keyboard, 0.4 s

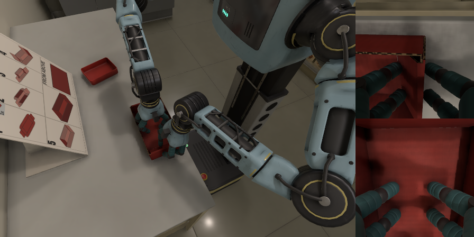R -75 618 385, -1 100 -1, 91 1 41, 31, tips 19 -25 130, 19 22 129, -19 22 129, -19 -25 130. L -17 601 286, -28 96 -3, 39 8 -92, 24, tips 19 18 131, 19 -22 132, -19 -18 131, -19 18 131. Base. Camera 633, 2 83 56, 100 -3 0

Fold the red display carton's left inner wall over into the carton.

R> z10 L> d6 f2 s2 k6 q2 j3 x1 thumb 0 3 0 middle 0 5 0 ring 0 4 0
